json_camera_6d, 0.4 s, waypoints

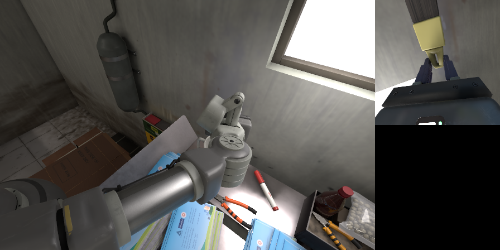R 114 -45 484, 21 -47 86, -97 -21 12, 31. Camera 1399, 1 -70 -71
{"arm": {"position": [0.114, -0.045, 0.484], "rotation": [-0.119, 0.857, 0.501, -0.971, -0.206, 0.123], "gripper": 0.031}}

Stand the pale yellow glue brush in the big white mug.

{"arm": {"position": [0.113, -0.007, 0.530], "rotation": [-0.119, 0.858, 0.499, -0.971, -0.206, 0.122], "gripper": 0.000}}
